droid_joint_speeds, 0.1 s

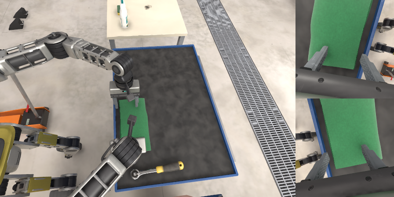R joints 101 14 -103 58 -61 77 -49, 560 -30 32, -2 31 -95, 100 0 -2, 75. L joints 89 27 -79 64 97 -92 128, 560 135 31, -2 -24 -97, -100 0 2, 75. Torso joints 392. Camera 592 -163 648, 9 46 -89, 99 -11 4

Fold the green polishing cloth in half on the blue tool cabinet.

[-0.04, -0.01, -0.01, -0.03, -0.01, -0.03, -0.02, 0.32, -0.05, -0.04, -0.01, -0.06, -0.03, 0.05, -0.03, 0.32, 0.000]
